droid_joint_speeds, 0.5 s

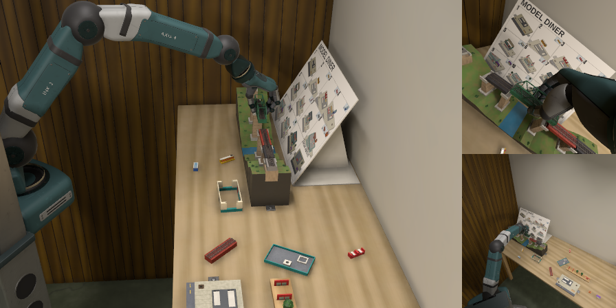R joints 41 31 83 28 16, 579 -422 159, 13 11 -99, 59 -81 -1, 20, tips 16 29 125, 21 64 125, 5 64 125. Torso joints 581. Base. Camera -675 -947 867, 76 37 -54, 45 -90 1

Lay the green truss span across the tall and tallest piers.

[-0.01, 0.05, -0.02, -0.02, -0.01, 0.95, 0.000, 0.000, 0.000, 0.000, 0.000, 0.000, 0.000, 0.000, 0.000, 0.000, 0.000, 0.000, 0.000]
